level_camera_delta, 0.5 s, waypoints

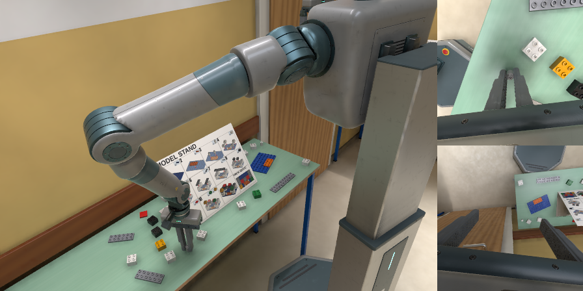R 382 286 1260, 0 100 0, -87 0 -50, 128. L -181 831 688, 0 100 0, -98 0 20, 15. Base. Camera 853, -4 52 85, 100 8 0

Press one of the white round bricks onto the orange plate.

R500500500500500500500 L532464528500500500485 B500500500
